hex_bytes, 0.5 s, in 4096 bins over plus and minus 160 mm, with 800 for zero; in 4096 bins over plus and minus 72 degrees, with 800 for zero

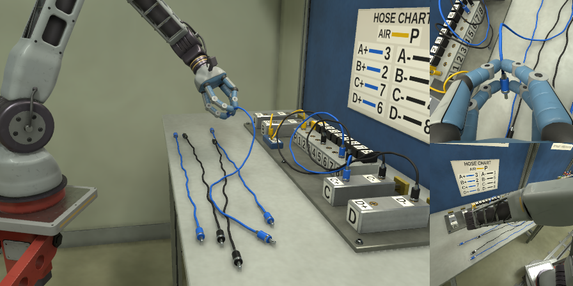R 45 257 1084, 53 69 -49, -82 29 -49, 0, tips 19 -6 148, 18 6 148, -18 18 146, -18 -7 147. Base. Camera 402, 0 32 95, 100 0 0

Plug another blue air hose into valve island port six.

C2E650C55985A7A63AFFF800800800800800800800800800800800800800800800
